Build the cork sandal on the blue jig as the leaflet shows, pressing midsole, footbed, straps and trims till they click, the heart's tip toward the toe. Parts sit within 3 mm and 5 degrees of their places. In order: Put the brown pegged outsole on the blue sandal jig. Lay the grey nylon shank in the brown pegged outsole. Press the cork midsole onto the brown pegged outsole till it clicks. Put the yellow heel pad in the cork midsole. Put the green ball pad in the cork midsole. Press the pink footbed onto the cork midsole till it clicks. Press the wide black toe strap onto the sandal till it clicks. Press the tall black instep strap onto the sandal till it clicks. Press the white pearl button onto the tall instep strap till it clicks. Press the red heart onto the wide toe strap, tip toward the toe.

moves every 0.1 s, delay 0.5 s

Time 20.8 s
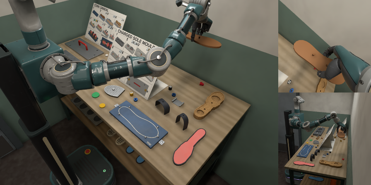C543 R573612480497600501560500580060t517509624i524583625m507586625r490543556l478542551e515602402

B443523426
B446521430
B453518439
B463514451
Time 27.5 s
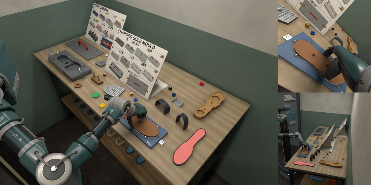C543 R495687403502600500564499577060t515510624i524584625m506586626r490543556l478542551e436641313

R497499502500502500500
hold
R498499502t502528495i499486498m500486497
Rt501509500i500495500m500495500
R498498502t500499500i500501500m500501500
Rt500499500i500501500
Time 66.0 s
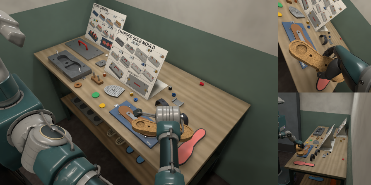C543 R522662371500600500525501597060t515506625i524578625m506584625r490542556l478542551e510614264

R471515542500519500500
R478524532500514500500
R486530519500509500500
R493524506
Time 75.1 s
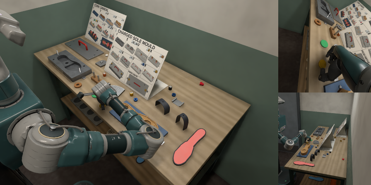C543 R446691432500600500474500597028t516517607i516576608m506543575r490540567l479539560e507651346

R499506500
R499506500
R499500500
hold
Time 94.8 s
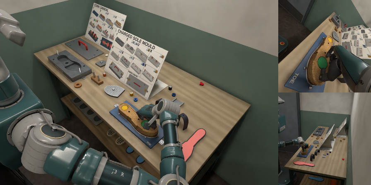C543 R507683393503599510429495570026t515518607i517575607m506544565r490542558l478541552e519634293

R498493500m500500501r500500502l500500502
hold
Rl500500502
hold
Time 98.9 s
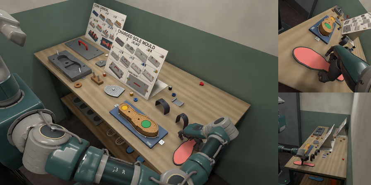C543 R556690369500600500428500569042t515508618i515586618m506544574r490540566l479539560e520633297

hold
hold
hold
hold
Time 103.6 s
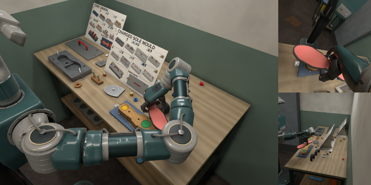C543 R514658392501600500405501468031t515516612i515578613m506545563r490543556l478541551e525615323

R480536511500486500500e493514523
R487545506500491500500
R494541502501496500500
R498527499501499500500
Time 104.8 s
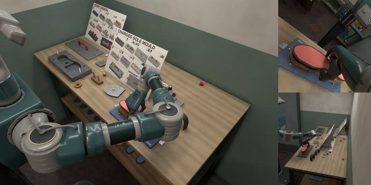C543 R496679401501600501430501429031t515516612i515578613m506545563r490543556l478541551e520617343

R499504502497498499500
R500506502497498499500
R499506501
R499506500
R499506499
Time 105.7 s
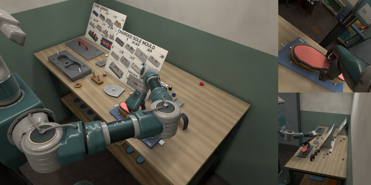C543 R496681402502600498432500427031t515516612i515578613m506545563r490543556l478541551e519618346

hold
hold
hold
R499499499t501507499i501494499
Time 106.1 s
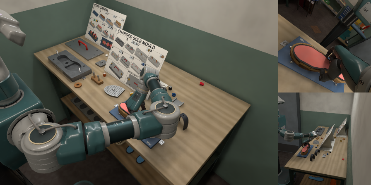C543 R496682402502600498432500427031t515515611i515578613m506545563r490543556l478541551e519619346

R499497499t500502500i500498500
R499494500t500499501i500500501
R499493500t500499502i500501503
R498493500t500498504i500501504
R498494500t499499504i500502505
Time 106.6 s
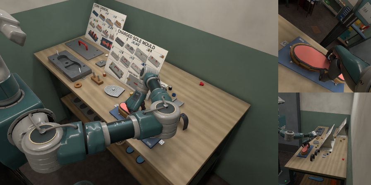C543 R496682402502600498432500427031t515515612i515577612m506545563r490543556l478541551e519619346

R499494500t500496506i500505506m500499503r500499502l500499501
R499495500t501500499i501500493m500499511r500498510l501498509
R498497500t501503490i500499492m500499511
R497500499t500503490
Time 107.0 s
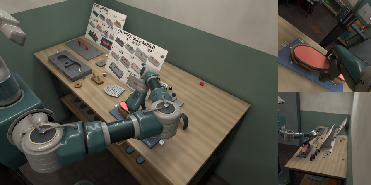C543 R496681402502600498432500427033t515514612i515579613m506545563r490543556l478541551e519618346

R497503499t500503492i500497495r500500502
R498505499t500500501i500499500
R499506500t500506500i501493498m500500498r500500499l500500499
R499506500t500502498i500498498m500501500r500499500l500499500
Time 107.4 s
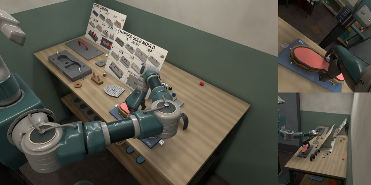C543 R496678402502600498432500427037t515511618i515582618m506543567r490541559l479540553e519618345

R498506500t501505498i501496498m500500499r500500499l500500499
R498505500t501499498i500502499m500500501r500500501l500500501
R499505500i500501500
R499506500t500498500
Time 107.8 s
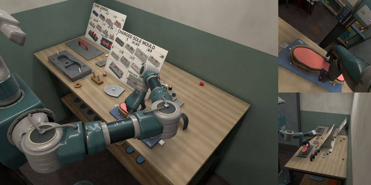C543 R496679401502600498432500427031t516515608i516578609m506543574r490540566l479539560e519618345

R499508500
R499500500t500497501l500500499
hold
hold
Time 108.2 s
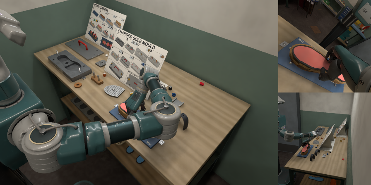C543 R496682402502600498432500427025t516519607i516575608m506544574r490540566l479539559e519619345

hold
hold
Rt499498500
R499499500
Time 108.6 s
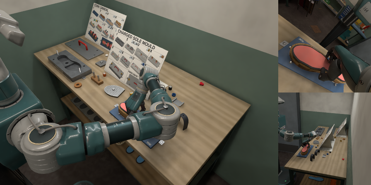C543 R496682402502600498432501427026t516519606i516576608m506544574r490540566l479539560e519620345

R499494500
R499487500
R499480500e502483500
R498477499t501501500e502478500
R498484500e501483500
Re500494500
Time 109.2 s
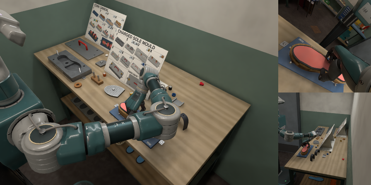C543 R496682402502600498432500427028t516517607i516576608m506544574r490540566l478539559e519620345

R499500500
hold
hold
hold
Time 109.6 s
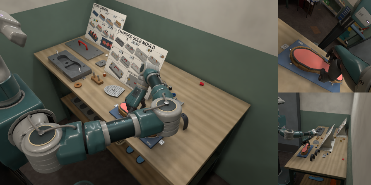C543 R496675402502600498432500427029t516516607i516576608m506544574r490540566l478539559e519614345

R499500500
R499502500
R499505500
R498506500
R498506500
R498506500
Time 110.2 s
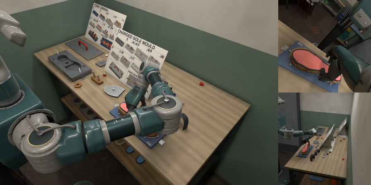C543 R496673402502600498432500427028t516517607i516576608m506544574r490540566l478539559e520612345

R499506500
R499505500
R499505500
R498506500
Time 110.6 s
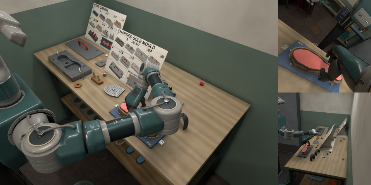C543 R496675402502600498432500427028t516517607i516576608m506544574r490540566l478539559e519613346

R498506500
R499506500
R499505500
R499506500
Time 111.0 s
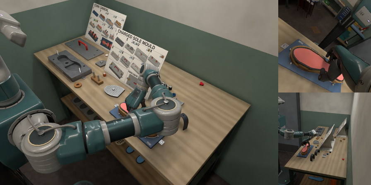C543 R496678402502600498432500427028t516517607i516576608m506544574r490540566l478539559e519615346

R498506500
R498506499
R498507499
R499509499t499500500
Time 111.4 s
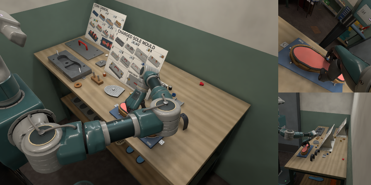C543 R496680402502600498432500427028t516517607i516576608m506544574r490540566l478539559e519616346

R499500500500500500500
R498499499499500500500
Rt499499500
R498500499
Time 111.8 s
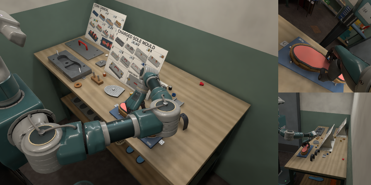C543 R496682402502600498432500427028t517517607i516576608m506544574r490540566l478539559e519617346

hold
hold
R498494499499500501500
R498488500
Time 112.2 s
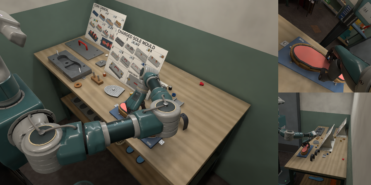C543 R496682402503600499432501427028t516518606i516576608m506544574r490540566l478539559e519617346

R499480500
R499477500
R499483500
hold
R498499500
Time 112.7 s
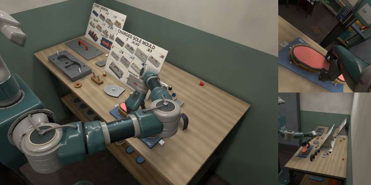C543 R496680402502600497432499427028t516517606i516576608m506544574r490540566l478539559e519617346

hold
Rt501503500i500497500
R500501498t500502500r500500499
R502503497t501506499i501494498m500500498r500500497l501500498
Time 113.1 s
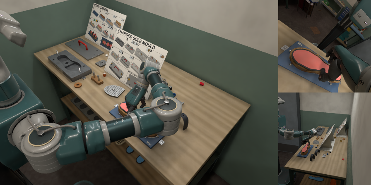C543 R496673402502600497432499427028t516517606i516576608m506544574r490540566l478539559e519614345

R503504497t500501500i500499500m500499500r500500499l501500500
R503504497t501504499i501496499m500500499r500500499l500500499
R502503497t500499500i499502501m500500501r500500502l500500501
R502503497r500500501l500500501
R502503497
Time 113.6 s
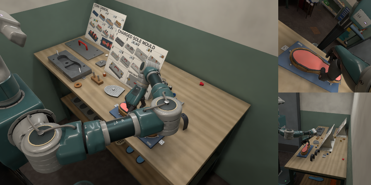C543 R496674401502600497432499427025t516519606i516573608m506544574r490540566l478539559e519614345

R503504497i500501500
R503504497e501497497
R502503497e501497497
R502502497
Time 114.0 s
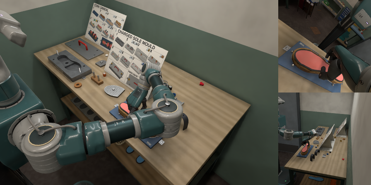C543 R498675400502600497432499427021t517522606i517571607m506543574r490540566l479539559e520615344

R502503497
R502504497
R502504497
R502503497
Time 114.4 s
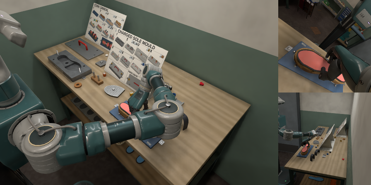C543 R499677399502600497432499427023t516521606i517573608m506543574r490540566l479539559e520615343

R503503497
R502503497
R501505498
R499505499
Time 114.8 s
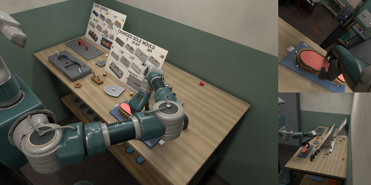C543 R501678398502600497432499427023t516521606i517573608m506543574r490540566l479539559e521615342

R499506500
R498505500
R498506500
R499499500
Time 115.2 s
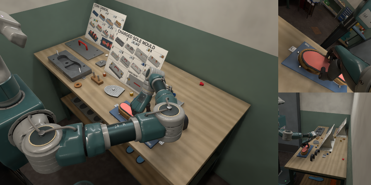C543 R502680397502600497432499427023t516521606i517573608m506543574r490540566l479539559e521616341

R499499500t500499501
hold
hold
hold
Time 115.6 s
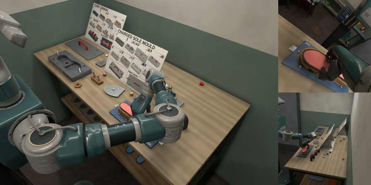C543 R502682397502600497432499427023t517521606i517573607m506543574r490540566l479539559e521617341

hold
R498500499
R497500498500501500500
R497501497t500500501
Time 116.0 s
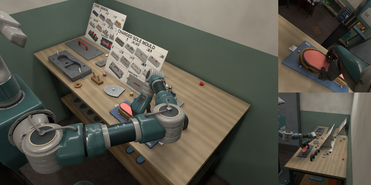C543 R502682397502600497432499427023t517520606i517573607m506543574r490540566l479539559e521617341

R498501497500502500500t500501501
R498501498
R498502498
hold
R498503499
R498504499
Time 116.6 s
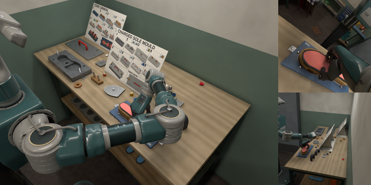C543 R502682396502600497431499427024t516520606i517573607m506543574r490540566l479539559e521617340

R498505499
R499505499
R499503499
R499491499499501500500
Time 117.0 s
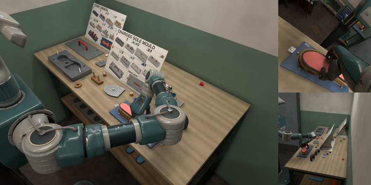C543 R502682396502600498430500428024t516520606i517573607m506543574r490540566l479539559e521617339

R499478499
R499477500
R498487500t500500499
hold
hold
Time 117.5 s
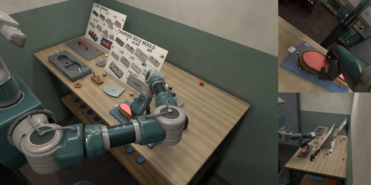C543 R502682396502600498430500428023t516520606i517573607m506543574r490540566l479539559e521617339

hold
hold
R499500499t500501500
R500502498t500504499i500496499m500500499r500500499l500500499
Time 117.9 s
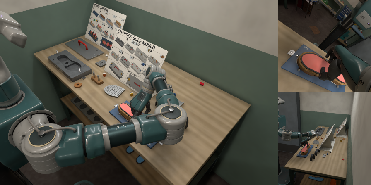C543 R502675395502600497430500429023t516521607i517573607m506543574r490540566l479539559e522615338

R501503497t500502500i500498500m500500501r500500501l500500501
R502504496t500503500i500497500m500500499r499500500l501500500
R502503496t501506499i501494498m500500497r500500498l500501498
R502503496t500499500i500499500m500501500r500500499l500501500
R502503497t501498501i500502501m500500501r500500501l500500501e501497497
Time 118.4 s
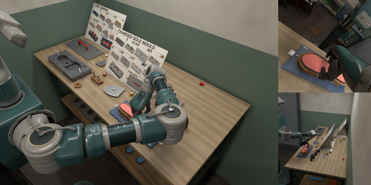C543 R502675395502600497430499429022t516521606i517573607m506543574r490540566l479539559e522615338

R502504497t500497501m500500502e500499498
R502503497r500500501e500502499
R502504496e500503498
R502505496e501501496
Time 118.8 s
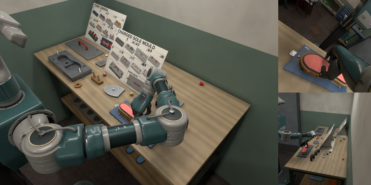C543 R503677394502600497430499429016t516525606i517569607m506543573r490540565l479539559e522615337

R502503497e501500497
R501503497
R501503497
R500505498
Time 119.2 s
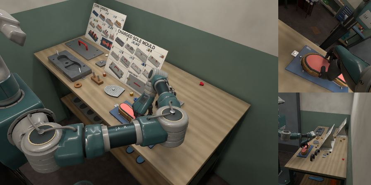C543 R505678393502600497430499429019t517524606i517571608m506544574r490540566l479539560e522615336

R499506499
R499506500
R499505500
R499505500
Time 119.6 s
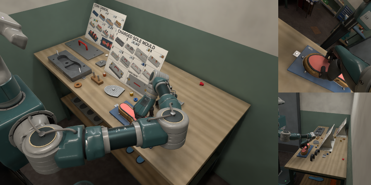C543 R506680391502600497430499429019t517524606i517571608m506544574r490540566l479539560e523616335

R499499500
R499499500
hold
hold
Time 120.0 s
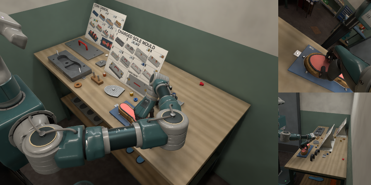C543 R506683391502600497430499429019t517524606i517571608m506544574r490540566l479539560e523617335

hold
hold
R498500499
R498500498500501500500i499500500
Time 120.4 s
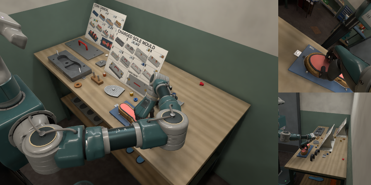C543 R506683391502600497430499429019t517524606i517571608m506544574r490540566l479539560e523617335

R498500498
hold
R498501500
R499503500
R499504500
R499504500
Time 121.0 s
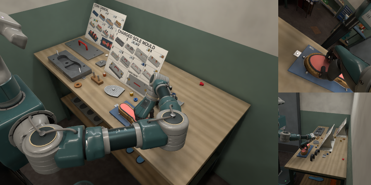C543 R506683391502600497429499429019t517524606i517570607m506544574r490540566l479539560e523617334

hold
R499502500t500499501i500500502
R499490500
R499477501
R498477501
R498487500i500500499
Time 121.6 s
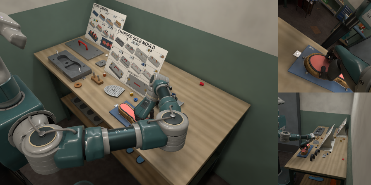C543 R506683390502600497429499430019t517524606i517571607m506544574r490540566l479539560e523617334

hold
hold
hold
R498499500
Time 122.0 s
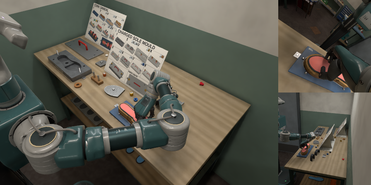C543 R506677391502600497429499430019t517523607i517571609m506544574r490540566l479539560e523616334

R498498500
R498490500e500493502
R499482500e501483501
R499478500e500479500
R498480500
R499487500
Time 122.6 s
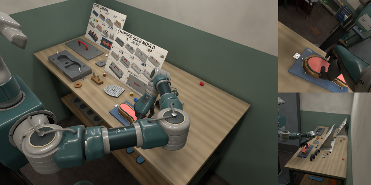C543 R506676391502600497429499430019t517523607i517571608m506544574r490540566l479539560e523615334

R499496500
hold
hold
hold
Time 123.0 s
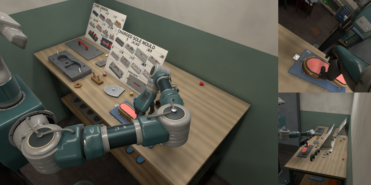C543 R506670391502600497429499429019t517523607i517571608m506544574r490540566l479539560e523609333

R498499500t500498504i500504506m500500505
Rt501490513i501514515m499502521
Rt502477517i503526516m499523542
Rt498470511i503526509m500555543
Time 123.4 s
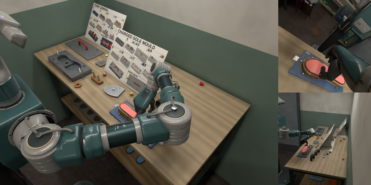C543 R506667391502600497429499430019t517523607i517571608m506544574r490540566l479539560e523608333

Rt498476503i506518501m501553527
Rt498488499i505508499m501536508
Rt499495499i503504499m501517500
hold
hold
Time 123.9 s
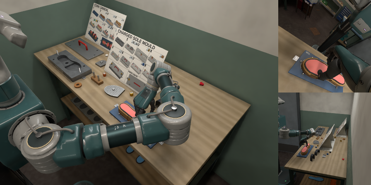C543 R506667391502600497429499430040t518512620i518587623m505547598r490540566l479539560e523608333

hold
hold
hold
hold
